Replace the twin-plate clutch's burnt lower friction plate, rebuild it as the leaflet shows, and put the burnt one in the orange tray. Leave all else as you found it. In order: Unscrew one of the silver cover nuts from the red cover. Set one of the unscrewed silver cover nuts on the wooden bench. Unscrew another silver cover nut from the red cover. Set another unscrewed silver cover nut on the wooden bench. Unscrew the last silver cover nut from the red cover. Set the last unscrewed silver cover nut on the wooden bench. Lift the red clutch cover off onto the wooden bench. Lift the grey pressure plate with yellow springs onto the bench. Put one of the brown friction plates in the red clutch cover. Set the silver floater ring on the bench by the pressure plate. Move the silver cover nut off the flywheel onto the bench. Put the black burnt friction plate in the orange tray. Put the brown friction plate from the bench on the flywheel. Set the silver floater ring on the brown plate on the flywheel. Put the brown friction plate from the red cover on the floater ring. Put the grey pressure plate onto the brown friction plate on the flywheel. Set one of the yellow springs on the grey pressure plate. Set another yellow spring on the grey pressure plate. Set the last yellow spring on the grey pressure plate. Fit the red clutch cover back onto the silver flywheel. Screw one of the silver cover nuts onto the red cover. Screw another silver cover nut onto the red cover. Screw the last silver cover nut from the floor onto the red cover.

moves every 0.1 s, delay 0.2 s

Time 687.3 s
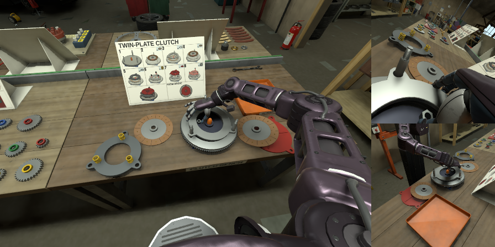C551 R511627356481596480402483512045t513525605i520583606m500582607r485578603l467603571e575567309 E487552

Rt500512498
Rt500518495
Rt501522492
Rt499516493
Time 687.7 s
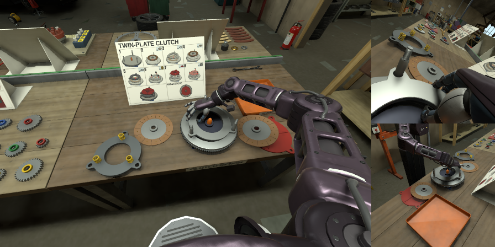C551 R511626356481596480402484512040t514531605i520584606m500583607r485578603l467603571e575567309 E487552

Rt496509495
Rt495503497
Rt494500498
Rt495498498
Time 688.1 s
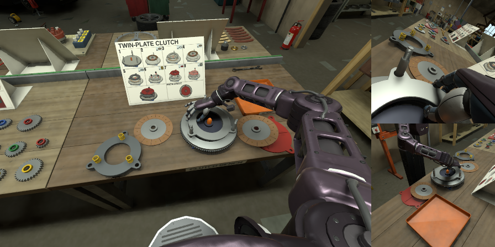C551 R511626356482596480402484512036t512537603i520585606m499584607r484580603l467603571e575567309 E487552

Rt498499498
Rt498486499i500501500m500501500r500501500
Rt502480500i500501500m500501500r500501500
R514499497t504481500i500499500m500499500r500499500
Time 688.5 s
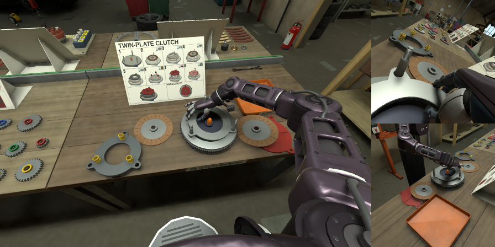C551 R511627356481596480402484512041t509532601i520586605m499585607r484580602l467603571e575567309 E487552

Rt503492501
Rt506488503
Rt508487504i500494502
Rt511488504
